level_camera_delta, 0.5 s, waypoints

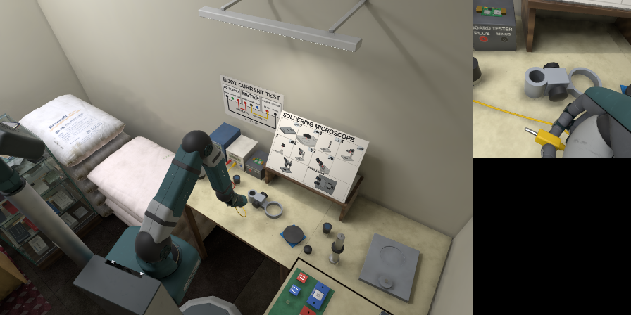R -129 1237 863, -41 88 23, 90 37 22, 0, tips 18 34 106, 19 54 108, 7 45 63. Base. Camera 2156, -7 72 69, 100 9 0

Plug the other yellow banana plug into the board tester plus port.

R523494565500562527501t503518491i504481485m500500500 B500500500
